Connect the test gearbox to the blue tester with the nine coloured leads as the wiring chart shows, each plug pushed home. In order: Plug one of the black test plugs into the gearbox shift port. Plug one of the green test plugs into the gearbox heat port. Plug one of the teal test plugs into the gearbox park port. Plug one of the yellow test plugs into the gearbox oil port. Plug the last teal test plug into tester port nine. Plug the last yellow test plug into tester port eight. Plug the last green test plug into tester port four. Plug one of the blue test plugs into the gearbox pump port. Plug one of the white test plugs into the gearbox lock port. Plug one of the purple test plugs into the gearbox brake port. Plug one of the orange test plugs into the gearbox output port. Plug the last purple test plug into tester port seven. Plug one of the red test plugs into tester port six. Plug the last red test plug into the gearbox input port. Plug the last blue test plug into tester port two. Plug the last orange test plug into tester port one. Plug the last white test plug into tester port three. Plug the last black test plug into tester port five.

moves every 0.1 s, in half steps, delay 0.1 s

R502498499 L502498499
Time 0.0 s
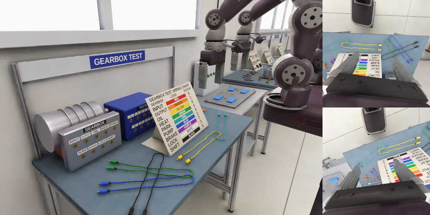C521 R600548502501600500426500432094e657457483 L550552439500600500426500433094e601455415

B504500502
B515500508
B530500515
B543501522
B553501527
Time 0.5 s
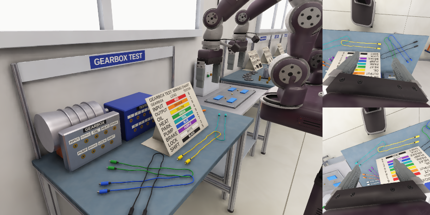C521 R592548507500600500429500429094e647457491 L543551442500600501428500430094e594455421

R491504510 B557502530
B557502530
B553501527
B544501523
B531501516
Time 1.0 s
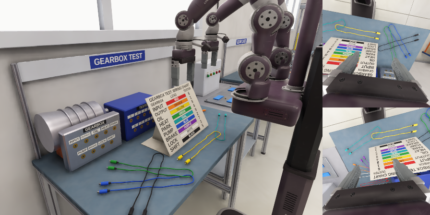C521 R563549522501600500437501423094e622457510 L521552452501600500436500423094e577455435

B516500508
hold
hold
hold
hold
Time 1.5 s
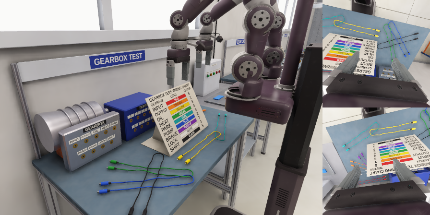C521 R560548522501600500438500422094e619457512 L520552452500600501437500422094e574455436

hold
hold
hold
hold
hold
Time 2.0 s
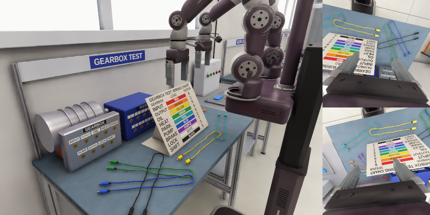C521 R559548523501600500438501422094e618457512 L519552453500600500437500423094e574455437

E488501
E462503
E433506
E415507
E419507
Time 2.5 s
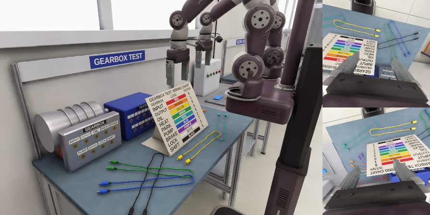C521 R559548523501600500438501422094e618457512 L519552452500600500437500423094e574455437

E445504
hold
hold
hold
hold
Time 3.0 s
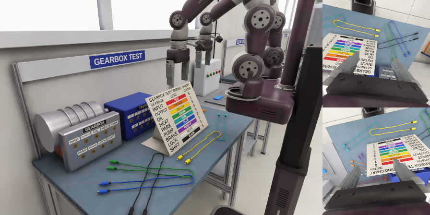C521 R559548523501600500438501422094e618457512 L519552452500600500437500423094e574455437

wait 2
R531508532 L493520482502484503495
R557516565 L485540466504470505491
R571520579 L482548455503462508500
R571518579 L481548457502462509496
R571518579 L481548457502462509500
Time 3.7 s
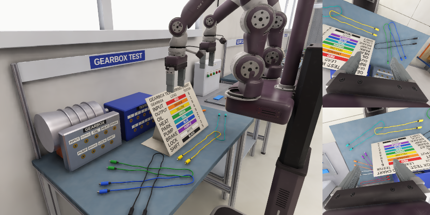C521 R568551533500600499438500422094e623456514 L516559446498600502451501413085e569456436

R571518579 L481550454502462509495
R571520579 L480550452500462510500e454512488
R571520579 L480550452500462510496e452514485
R572520578 L478548453500462510500e451518483
R572520581 L478548453499462511495e451522480
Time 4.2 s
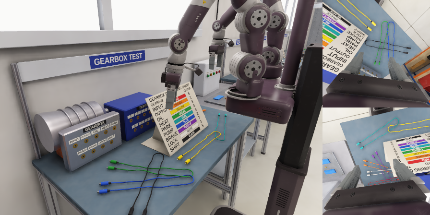C521 R586556553500600498438499422094e627456519 L510572435490599503483501401072e558459434

R571520579 L480548452499462511500e452522482
R571520579 L480548452499462511496e451526477
R572520578 L480548452497462510500e449530477
R572518578e503504526 L480548452496462508495e460538478
R571520579e508514552 L480548449497462510500e483550482
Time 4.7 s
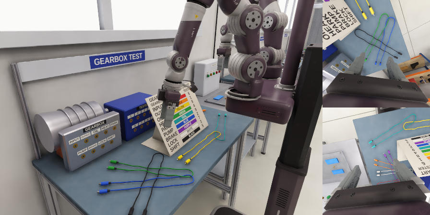C521 R605562575500600498438498422094e629459531 L504587422482598497521501402058e542468427

R572520581 L480548449496462511496
R575520581 L482546448495462509500
R570518575 L483544450493462508495
R545512546 L482546448493462508500
R517504518 L482546448493462508496
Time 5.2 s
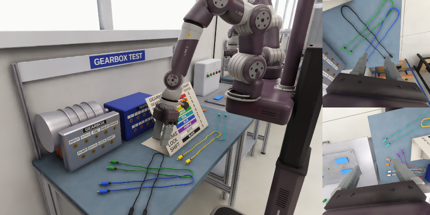C521 R621567593499600498438498422094e632463544 L499599410478597488549500413049e544482425

L480548447493462508500
Re499498498 L479548448493462508495e497566492
R502498499503502500500e500496500 L482546448493462508500e487560490
Re500494500 L483546450491462507496e480560488
R503500500500500500500e500494500 L483546450491462507500e476560489
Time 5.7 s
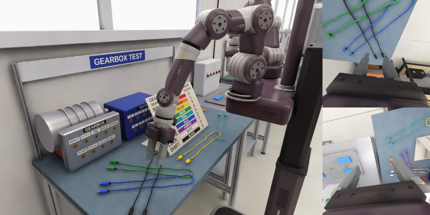C521 R623568596500600500437500422094e633463545 L494613396479594474578500437036e541502422

R502500499e498500504 L483548450492462506496e472558487
Re500500503 L483548450491462505500e468558485
Re501500502 L483548450491462505495e468560485
Re501500502 L483546450489462506500e470562485
Re500500500 L485542456491466505500e474560487
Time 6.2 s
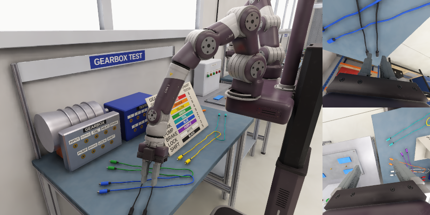C521 R623568596500600500437500422094e633463546 L489627383487592462594499467027e532517417

L490526472494478502500
L496508488497492502500
hold
hold
L502498499
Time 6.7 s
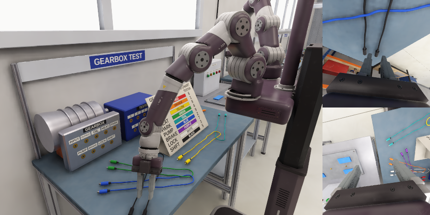C521 R623568596500600500437500422094e633463546 L487631378491590457598500480027e530522416

hold
hold
hold
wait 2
L503498500
R504498499 L503496500
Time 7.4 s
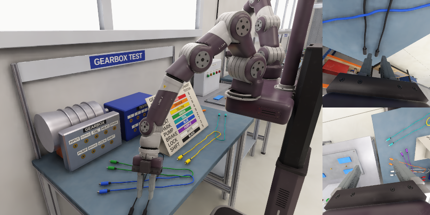C521 R623568596500600500437500422094e633463546 L487631378491590457598500480027e530523416

hold
hold
hold
L503516475
L501534453
L502542460
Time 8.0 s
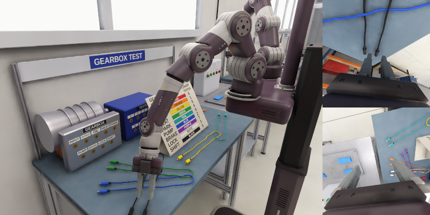C521 R624568596500600500437500422094e633463546 L488633375491590457598500480027e530526413

L500538484
L502526499
L501516502
hold
hold
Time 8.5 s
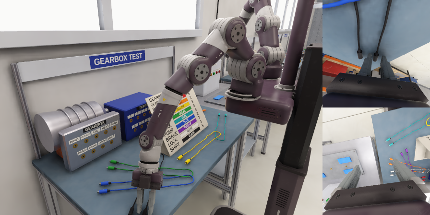C521 R623568596500600500437500422094e633463546 L488641372491590457598500480027e529532412

R502498499 L502498499
L502500499500500500473
hold
hold
hold
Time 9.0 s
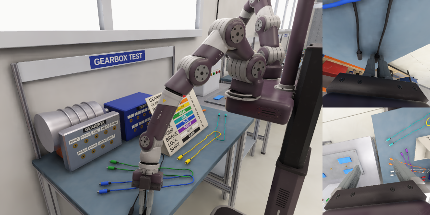C521 R623567596500600500437500422094e633463546 L488642372491590457598500480013e529532412

hold
hold
L498454507500506500500
L495418517500512500500
L489428534500522500500
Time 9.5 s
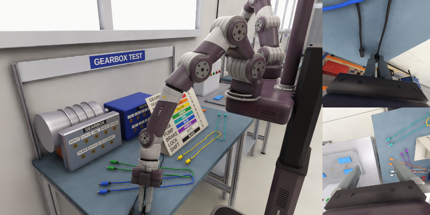C521 R623567595500600500437500422094e633463546 L487636373489590457597501477012e529529412

L482466548500532497500
L475486556500538497500
L474492557500540500500
L475492556501540502500
L475492556503538500500
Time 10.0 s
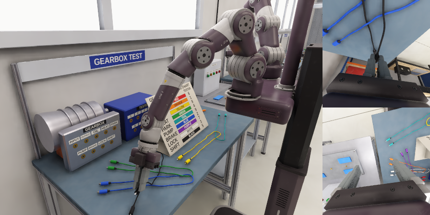C521 R623567596500600500437500422094e633463546 L480628387476590463584500446012e533519420

L476490557502538499500
L476490557500540500500
L476492557501540502500
L476492557501540502500
L476492557502540499500
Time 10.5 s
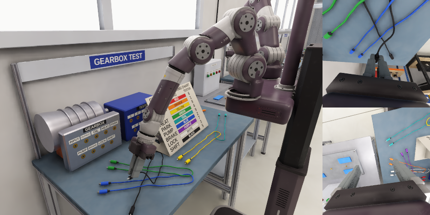C521 R623567596500600500437500422094e633463546 L474626401466590472562500422012e533517424

L476490557502538499500
L476490557501538502500
L478490556501538502500
L479490557502540499500
L479490557502540499500
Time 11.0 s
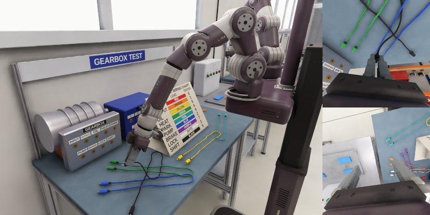C521 R623567596500600500437500422094e633463546 L468624418458590487528499404012e530514429

L476490557501540502500
L476490557501538502500
L479490557500538500500
L481490556500540500500
L481490556503540500500
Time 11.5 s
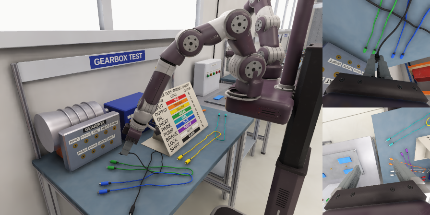C521 R623567596500600500437500422094e633463546 L462622431456590501496499400012e526512432

L479490557503538500500
L479490557500538500500
L481490556500540500500e474496513
Re500500500 L481490556502540499500e474496513
Re499500498 L481488556503540500500e471496515
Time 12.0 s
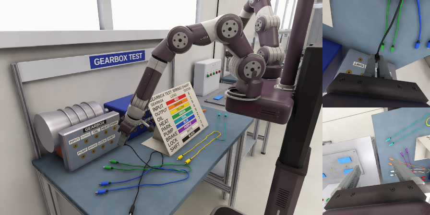C521 R623567596500600500437500422094e633463546 L457620447460590517461500408012e518509435

L481490556501538502500e474500516
L483490552501536502500
L491492533500522500500
hold
L501496502501502502500
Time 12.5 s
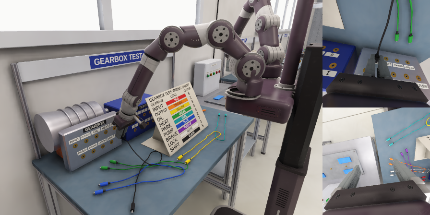C521 R623568596500600500437500422094e633463546 L453618459466590527438500422012e512509439

hold
hold
hold
hold
L491522505499502498500
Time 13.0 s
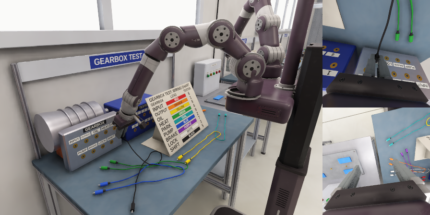C521 R623567596500600500437500422094e633463546 L453618459466590528437500422012e512509439

L482546512
L477560516499504498500
L474556516
L477538513
L482516512
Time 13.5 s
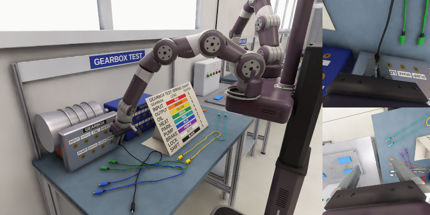C521 R623567596500600500437500422094e633463546 L447631463468591528435501424012e506522442

L487500510
L492498509
L492498509
L491498507
hold
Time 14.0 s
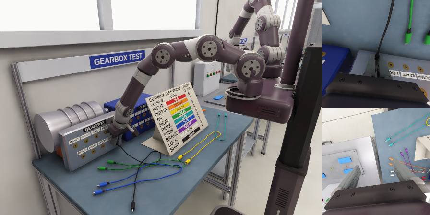C521 R624567596500600500437500422094e633463546 L444631465468591527435500424012e505524443

hold
L491498505500504500500
L486496508
L485496510500504500500
L483496511
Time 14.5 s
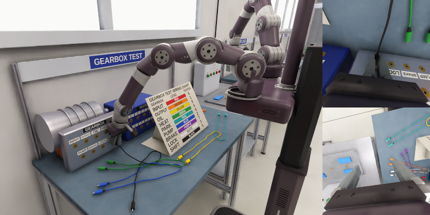C521 R624567595500600500437500422094e633463546 L444631465470592527434501425012e504524444

L483498511
L483498511
hold
L488496507501500504500
hold
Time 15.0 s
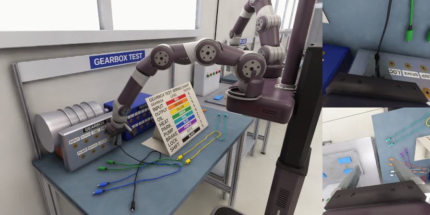C521 R624567595500600500437500422094e633463546 L443631466470592527434501425012e504525444

hold
L496496501
L503496495
L505496496
L505496496500500500513
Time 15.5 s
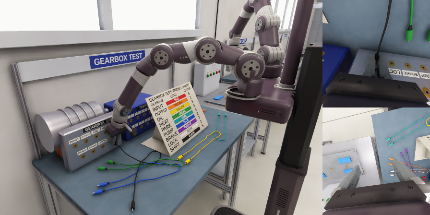C521 R623568596500600500437500422094e633463546 L443632466469591528433500425012e504524444

hold
hold
hold
hold
hold
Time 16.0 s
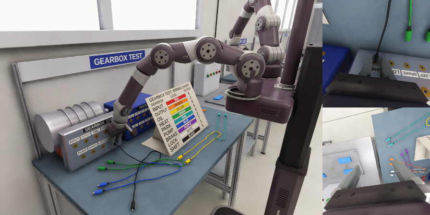C521 R623567596500600500437500422094e633463546 L443631465469591527433500425025e504524443

L514462489
L526430474501498502500
L527442460501488502500
L523480451500476500500
L513510449500470500500
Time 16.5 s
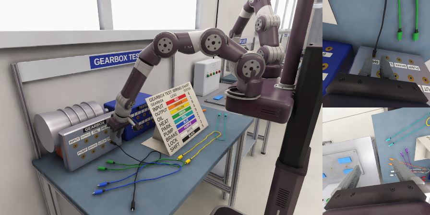C521 R624567596500600500437500422094e633463546 L447622460467591526438500422025e507514441

L507522448501466502500
L506526447501466502500
L508524445501466502503
L509524444500466500500
L509522450498470501500
